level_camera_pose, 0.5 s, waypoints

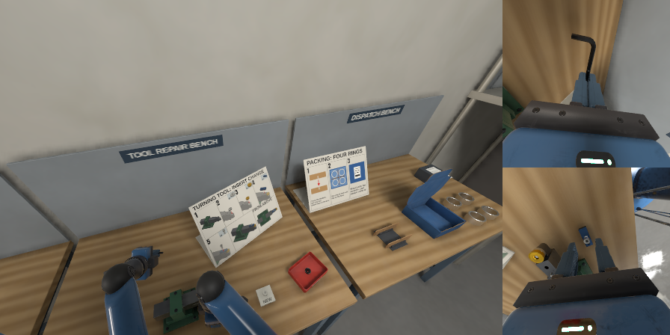R -116 791 199, -3 100 -4, 13 -3 -99, 35. L -374 724 378, -6 72 69, -6 -69 72, 6. Base. Camera 860, 0 62 79, 100 0 0
R471698300497600496513497401035 L407681345494572569494431572006 B500500500

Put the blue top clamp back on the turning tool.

R470703300500600500532500405035 L407681345495573568494432573000
